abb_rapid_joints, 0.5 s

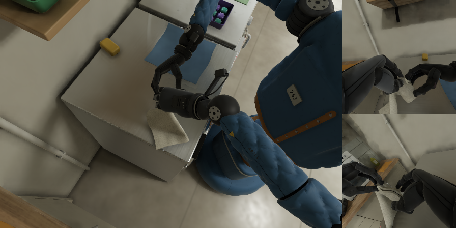R joints 84 73 -97 119 38 -14 130, 536 -204 999, 19 91 -36, 94 -27 -20, 37, tips 17 20 123, 26 74 125, 6 74 124, -15 74 121. L joints 107 7 -99 84 74 -40 75, 552 -165 1053, -12 -46 -88, -92 39 -9, 0, tips 17 -42 121, 24 -58 124, 6 -57 124, -13 -53 121. Torso joints 338. Camera 694 107 1618, -21 -34 -92, -94 32 9
T_ROB_R: MoveAbsJ [84.3,72.9,-96.6,119.2,37.7,-13.6,129.9], vmax, fine, tool0;
T_ROB_R: g_MoveTo 37.2;
T_ROB_R: Set_thumb [17.0,20.3,123.4];
T_ROB_R: Set_index [26.0,73.8,124.6];
T_ROB_R: Set_middle [5.6,74.1,124.4];
T_ROB_R: Set_ring [-15.0,74.4,120.9];
T_ROB_L: MoveAbsJ [106.7,6.8,-99.2,83.8,73.9,-39.5,75.3], vmax, fine, tool0;
T_ROB_L: g_MoveTo 0.0;
T_ROB_L: Set_thumb [16.8,-42.0,121.0];
T_ROB_L: Set_index [24.5,-57.9,124.2];
T_ROB_L: Set_middle [5.6,-56.9,123.6];
T_ROB_L: Set_ring [-13.1,-52.5,121.3];
Set_torso [337.7];

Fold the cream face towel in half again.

T_ROB_R: MoveAbsJ [81.4,71.5,-93.6,119.4,34.4,-15.4,132.6], vmax, fine, tool0;
T_ROB_R: g_MoveTo 29.9;
T_ROB_R: Set_thumb [17.0,24.2,123.4];
T_ROB_R: Set_index [26.0,68.9,124.6];
T_ROB_R: Set_middle [5.6,69.1,124.4];
T_ROB_R: Set_ring [-15.0,69.4,120.9];
T_ROB_L: MoveAbsJ [106.7,6.8,-99.2,83.8,73.9,-39.5,75.2], vmax, fine, tool0;
T_ROB_L: g_MoveTo 0.5;
T_ROB_L: Set_thumb [20.7,-65.6,109.3];
T_ROB_L: Set_index [22.6,-39.7,116.1];
T_ROB_L: Set_middle [5.6,-48.3,119.7];
T_ROB_L: Set_ring [-13.1,-52.4,121.3];
